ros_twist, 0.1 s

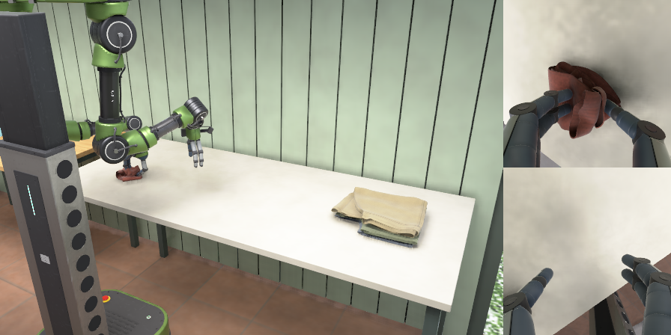R 372 -287 177, 0 0 -100, -63 -78 -1, 100, tips 0 -59 146, 12 58 147, -12 58 147. L 406 93 33, -3 40 -92, 7 -91 -40, 41, tips 0 28 145, 12 -29 146, -12 -29 146. Base. Camera -1003 -1319 856, 80 45 -39, 48 -88 -2

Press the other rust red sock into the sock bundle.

right_twist: {linear: {x: 0.000, y: 0.000, z: 0.000}, angular: {x: 0.00, y: 0.00, z: 0.00}}
right_gripper: {position: 0.101}
right_thumb: {thumb_x: 0.000, thumb_y: 0.000, thumb_z: 0.000}
right_index: {index_x: 0.000, index_y: 0.000, index_z: 0.000}
right_middle: {middle_x: 0.000, middle_y: 0.000, middle_z: 0.000}
left_twist: {linear: {x: 0.004, y: -0.025, z: 0.003}, angular: {x: 0.30, y: 0.01, z: -0.01}}
left_gripper: {position: 0.037}
left_thumb: {thumb_x: 0.000, thumb_y: -0.046, thumb_z: 0.004}
left_index: {index_x: 0.000, index_y: 0.019, index_z: 0.008}
left_middle: {middle_x: 0.000, middle_y: 0.026, middle_z: 0.008}
cmd_vel: {linear: {x: 0.000, y: 0.000}, angular: {z: 0.00}}
